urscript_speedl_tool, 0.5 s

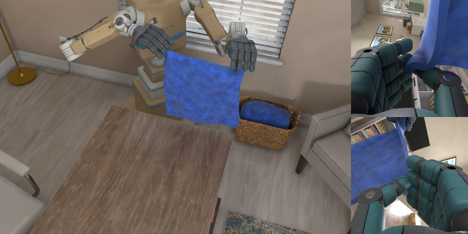R -49 919 1275, 77 11 -62, -14 -93 -34, 0, tips 0 -11 178, 43 5 183, 14 5 183, -14 5 183, -43 5 183. L 294 935 1167, -4 9 -100, -15 98 10, 0, tips 0 13 180, 43 -5 183, 14 -5 183, -14 -5 183, -43 -5 183. Camera 2145, 0 73 68, 100 0 0

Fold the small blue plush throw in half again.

speedl(in_tool([0.071, -0.048, -0.026, 0.03, 0.16, -0.11]), a=5) # right
rq_move(255) # right
set_thumb([0.000, 0.000, 0.000]) # right
set_index([0.000, 0.000, 0.000]) # right
set_middle([0.000, 0.000, 0.000]) # right
set_ring([0.000, 0.000, 0.000]) # right
set_little([0.000, 0.000, 0.000]) # right
speedl(in_tool([-0.045, 0.034, -0.077, 0.00, -0.01, 0.02]), a=5) # left
rq_move(255) # left
set_thumb([0.000, 0.000, 0.000]) # left
set_index([0.000, 0.000, 0.000]) # left
set_middle([0.000, 0.000, 0.000]) # left
set_ring([0.000, 0.000, 0.000]) # left
set_little([0.000, 0.000, 0.000]) # left
